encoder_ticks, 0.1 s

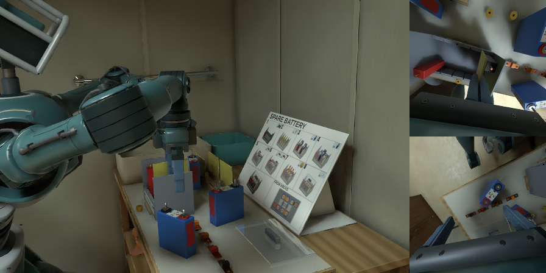R joints 122 55 -104 120 -68 91 -103, 366 -209 1002, -1 0 -100, 22 98 0, 110. L joints 109 26 -105 105 105 -80 -102, 417 67 928, 0 0 -100, 4 -100 0, 2. Torso joints 323. Base. Camera 158 -999 1289, 32 92 -23, 94 -34 -5
3432,2669,861,3419,1275,3087,871,110,3285,2347,853,3244,3238,1143,886,2,323,0,0,2048

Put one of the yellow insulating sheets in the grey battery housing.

3433,2669,862,3418,1276,3088,871,110,3276,2344,849,3255,3226,1153,872,0,322,0,0,2048
